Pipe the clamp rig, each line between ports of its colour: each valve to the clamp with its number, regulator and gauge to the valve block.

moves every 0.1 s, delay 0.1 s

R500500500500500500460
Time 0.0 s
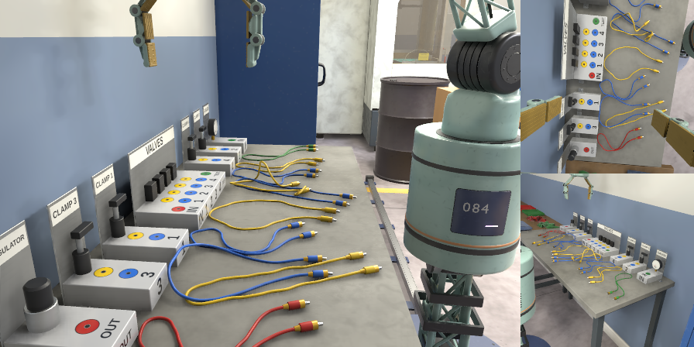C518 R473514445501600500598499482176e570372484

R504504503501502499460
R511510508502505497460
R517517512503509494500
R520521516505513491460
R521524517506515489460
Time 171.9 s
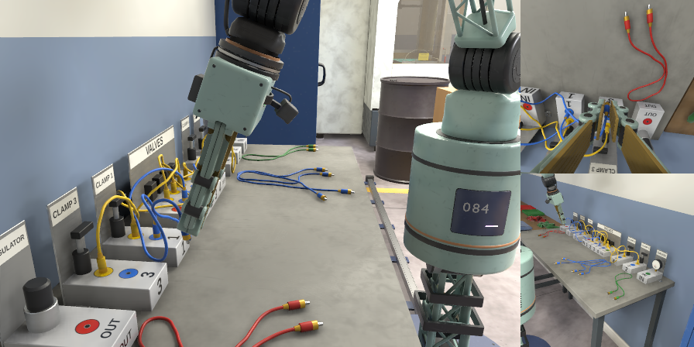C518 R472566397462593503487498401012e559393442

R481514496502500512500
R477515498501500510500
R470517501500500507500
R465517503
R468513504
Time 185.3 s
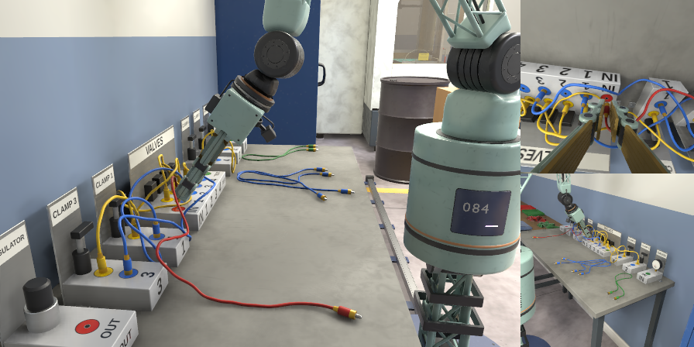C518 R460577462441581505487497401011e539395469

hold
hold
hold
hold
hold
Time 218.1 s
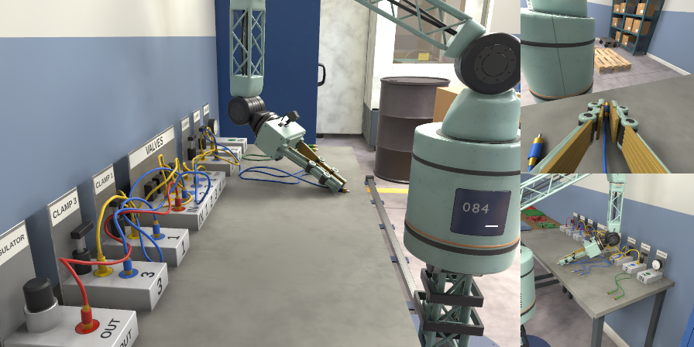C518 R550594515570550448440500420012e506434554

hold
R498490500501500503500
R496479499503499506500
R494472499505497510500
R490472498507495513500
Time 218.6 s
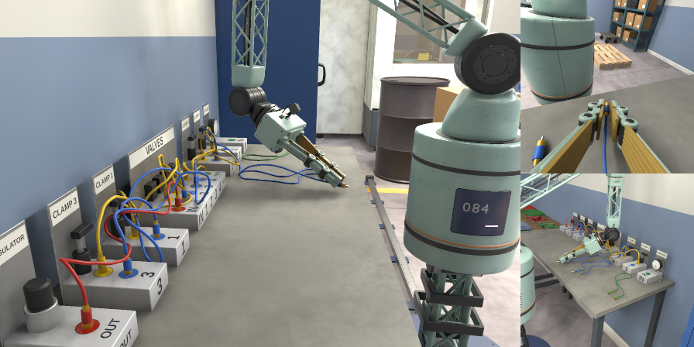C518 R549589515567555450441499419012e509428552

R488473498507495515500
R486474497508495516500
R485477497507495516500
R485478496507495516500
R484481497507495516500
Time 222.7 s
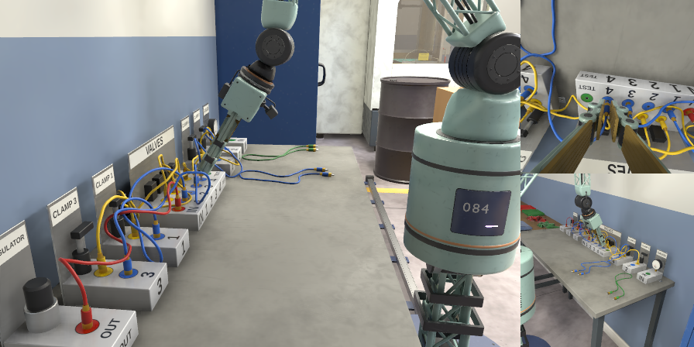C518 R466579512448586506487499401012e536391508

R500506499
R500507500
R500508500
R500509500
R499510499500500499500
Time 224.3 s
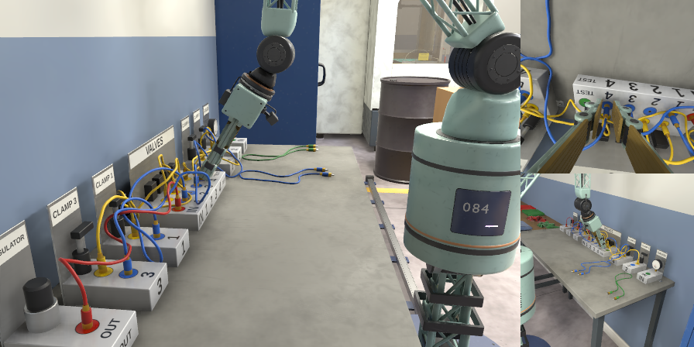C518 R466582512448585506487499401023e532394507

R526463497499500499500
R532459497498501497500
R538459496496503493500
R542464496494505489500
R543474502493507486500
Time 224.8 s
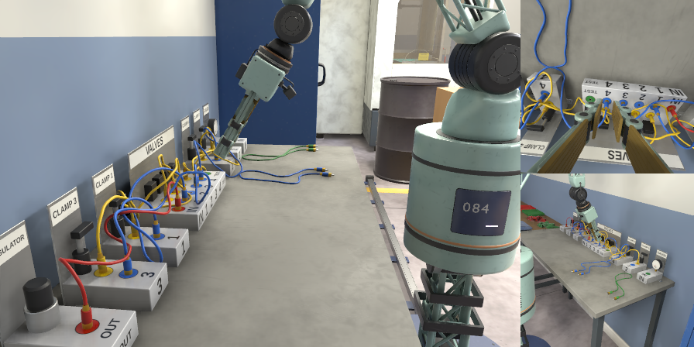C518 R479565510451587504485496401023e554378508

R545484511493508484500
R543493518492509483500
R540500523492510483500
R536505527492511484500
R532506528492512484500
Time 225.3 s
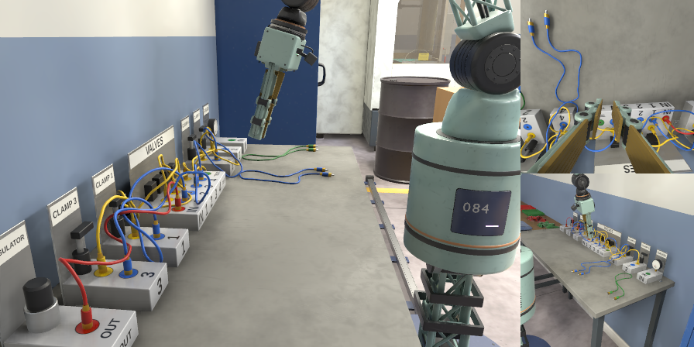C518 R501557516473596498469489405023e574368514

R530505527491512484500
R528506525492512484500
R526508522492512484500
R524509520491511485529
R523510520491511485500
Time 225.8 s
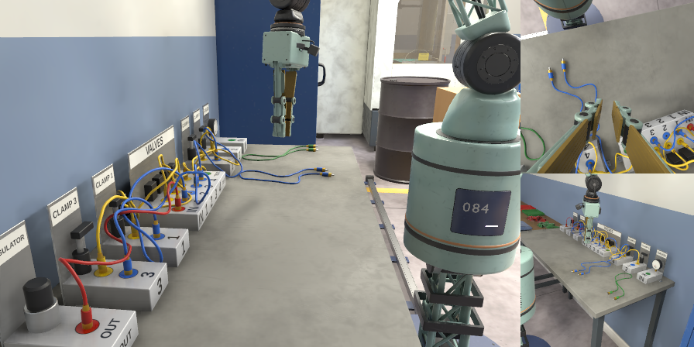C518 R516559529496599485447485416023e571370528

R523510520491511485500
R522509519490511486500
R521510519490511486500
R520510518489511486500
R520511515489510487500
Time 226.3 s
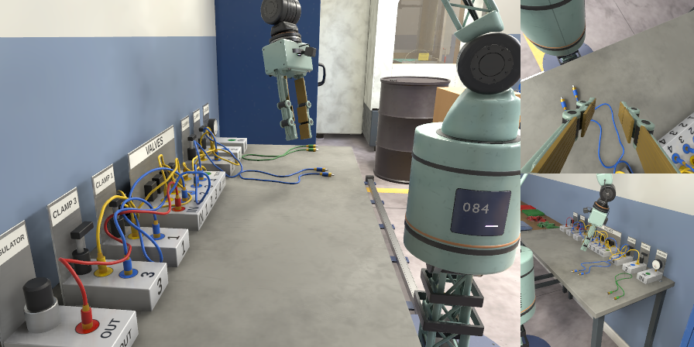C518 R528564539514593466428486432052e562378546

R521513515488510487500
R520515514488510487500
R519517513488509488500
R519516509487509488500
R517518507487509488500
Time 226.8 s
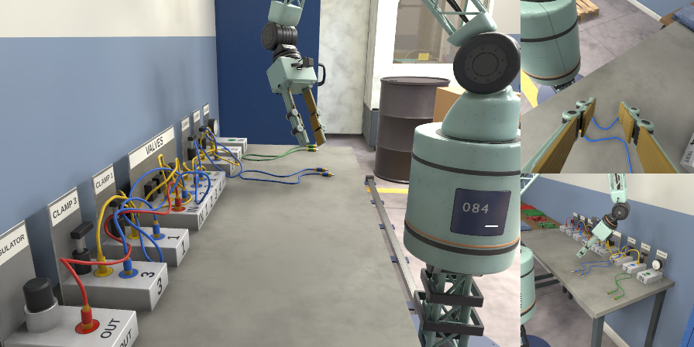C518 R538571546525579443415490449052e552393570

R515520507487508488500
R514519505487507490500
R512517503488506491500
R510515502490505493500
R508513501493504495500
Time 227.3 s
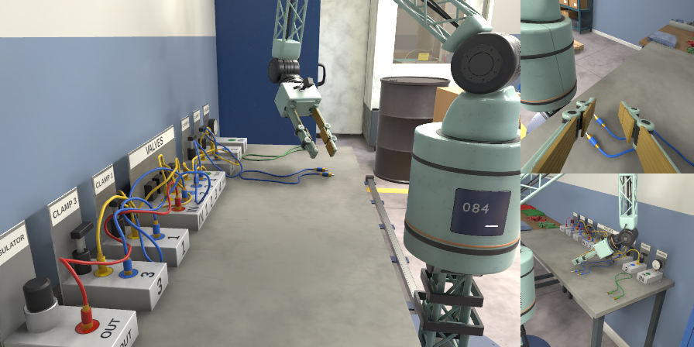C518 R546580549528558423407497464052e543416595

R507510500496502497500
R506507499498501498500
R504504499
hold
hold
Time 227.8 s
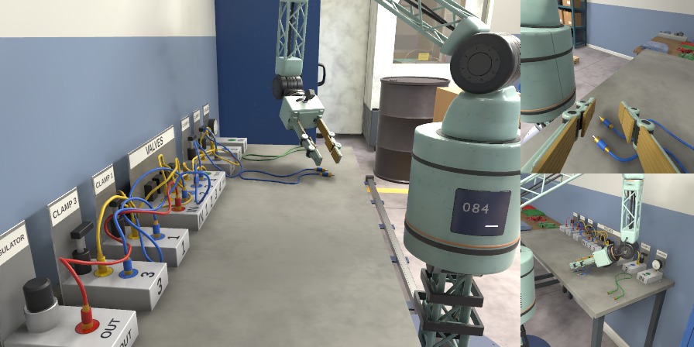C518 R550585549528549418405499468052e541426604

hold
R497498499500496500500
R495497499500492500500
R494498498501487499500
R496499499501484499500
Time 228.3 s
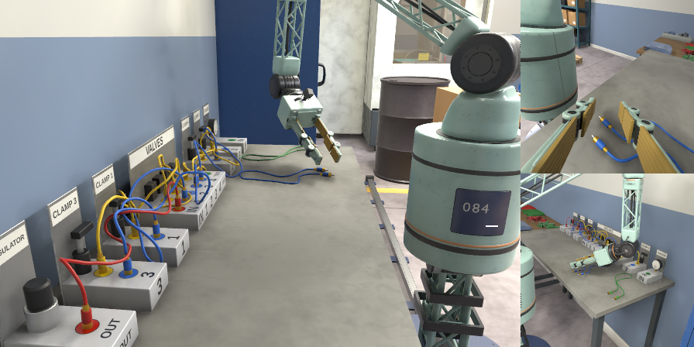C518 R549584549532550419407499463052e539426601

R496500499500482500500
R497500499499481500500
R498500499500481500500
R498500499500481499500
R499500499500481499500
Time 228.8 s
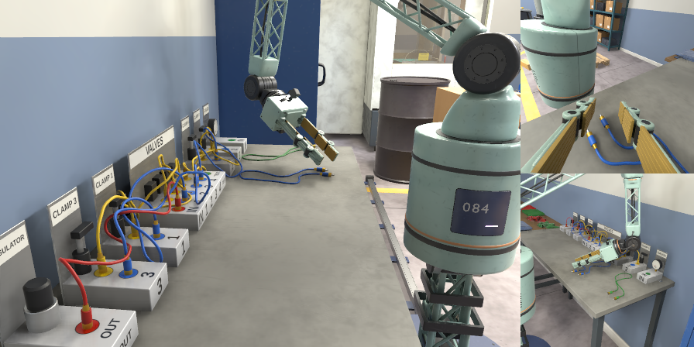C518 R547584548555550433423499436052e527427587

R498500499500481500500
R498500499500481500500
R498500499500481500500
R497501499501482499500
R498501499501484500500
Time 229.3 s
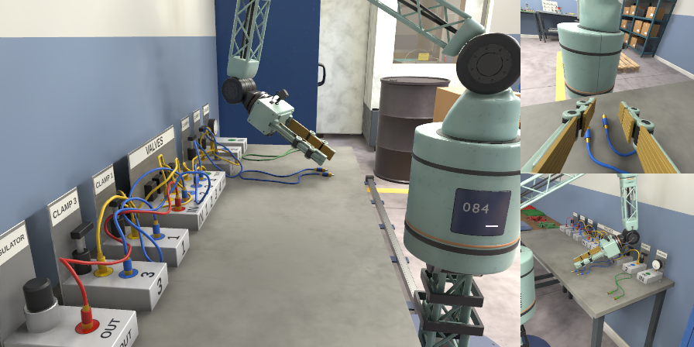C518 R546584548574550455448499414052e516428570

R498501500500487500500
R498501500500490500500
R496501499
R495502498
R496502499
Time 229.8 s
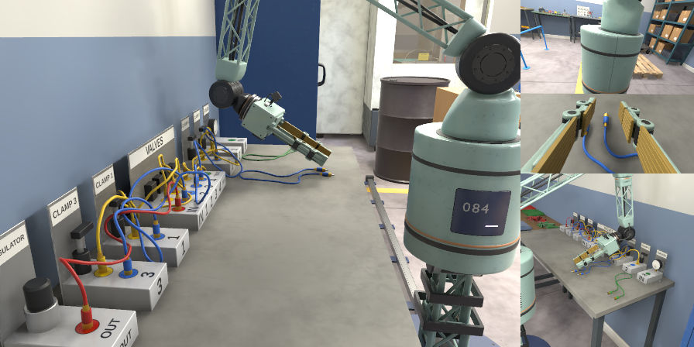C518 R545584548582550471466500406052e511429559

hold
R500500500500500500500
hold
R500501500500500500473
R502508500
R503517500
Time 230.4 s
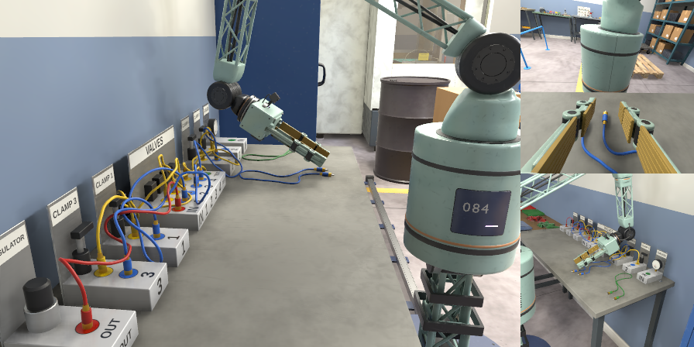C518 R544585547582550471467500406052e510430558

R503520500
R501517499
R500511499
R500508500
hold
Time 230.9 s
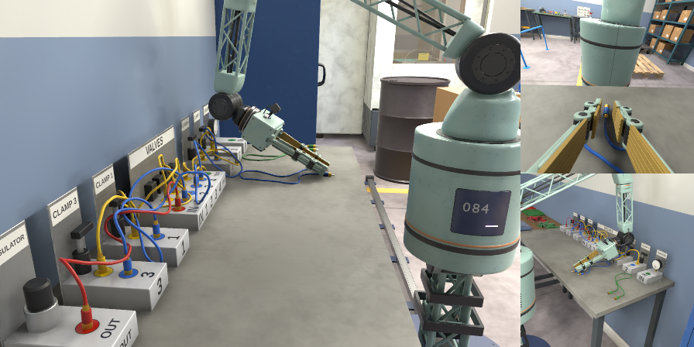C518 R545593547582549471467500406025e506437560

hold
hold
R500500500500500500475
hold
hold
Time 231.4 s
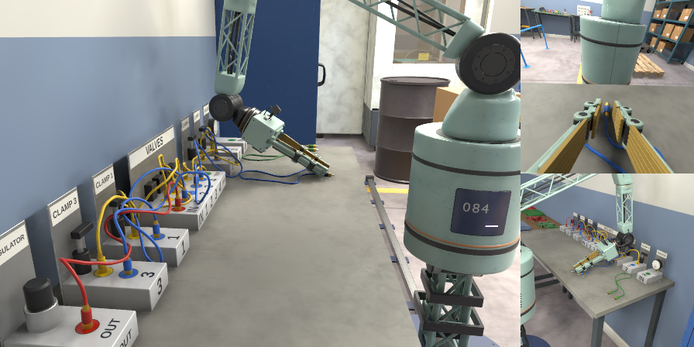C518 R545594547582550471467500406025e506437560

hold
hold
hold
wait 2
R499490498501500503500
R497479496502500507500
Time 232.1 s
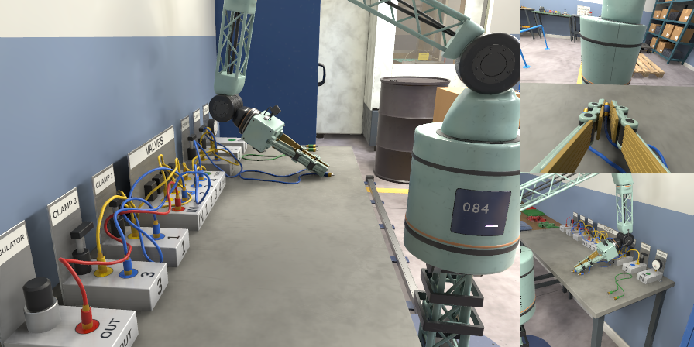C518 R545594547582550471467500406012e506437560

R494471492503501512500
R490470489504501514500
R487470486504501516500
R484472483505500517500
R483474482504500519500
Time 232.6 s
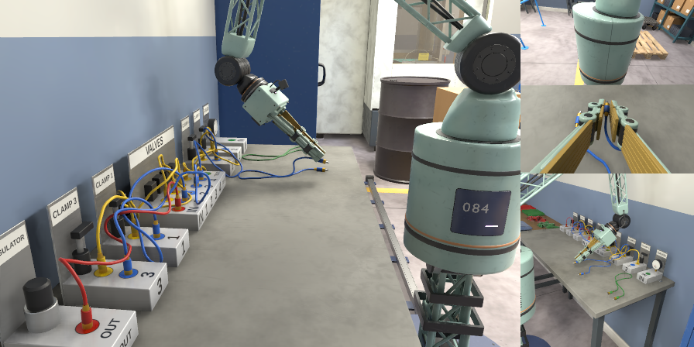C518 R540579542568569475467499406012e521413551

R481477480504500519500
R481478480504500519500
R480480479504499520500
R480481478503499520500
R477483476503499521500
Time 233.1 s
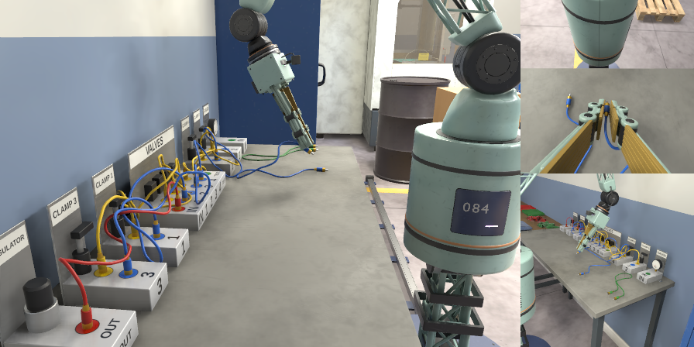C518 R530568532541590484470497405012e544387534

R475485474503499520500
R473487473503499520500
R472490472502498521500
R472492471502498521500
R471494469502497521500
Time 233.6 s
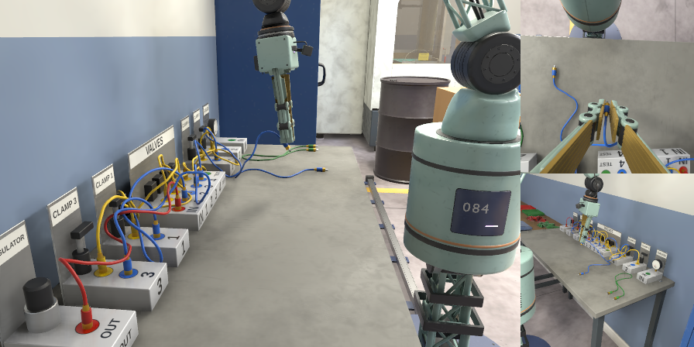C518 R516561518508599491475494404012e564373520

R468497468502497521500
R469500468502497520500
R470502469502497517500
R471502470501497515500
R466508468502497515500
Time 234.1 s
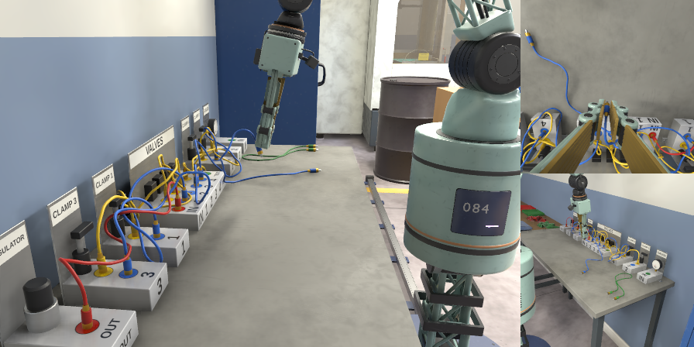C518 R501560502476597497482492402012e569370508

R461514465504497516500
R455521466505498516500
R454526474505499515500
R453525484503499513500
R455521493502499509500
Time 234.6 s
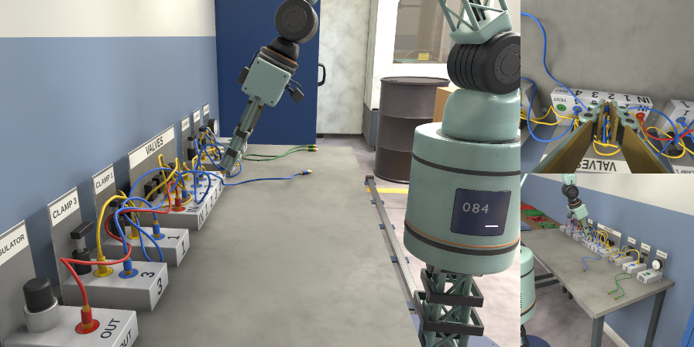C518 R482569489455589502486496401012e553380493

R461516500
R469513502
R479509503
R486506502
R493504501
